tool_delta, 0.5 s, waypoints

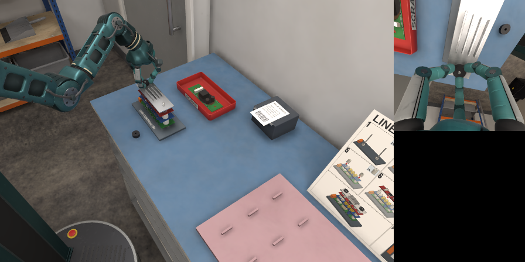R -196 664 849, 0 100 0, -94 -1 -33, 21, tips 0 -19 151, 17 10 151, -15 9 150. Base. Camera 790, -1 74 67, 100 1 0

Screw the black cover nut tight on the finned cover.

R499500498501500574485t500521489i473484481m525486483 B500500500
